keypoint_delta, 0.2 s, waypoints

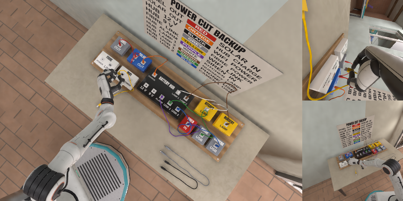R -183 1153 328, 58 42 70, -74 -8 66, 1, tips 25 50 155, 26 81 157, 9 64 90, -14 61 79, -31 59 72. Base. Camera 1277, 0 99 15, 100 0 0

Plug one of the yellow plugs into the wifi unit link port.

R507513511496487510501489503t501509496i501492496m500500501r500500500l501500501 B500500500
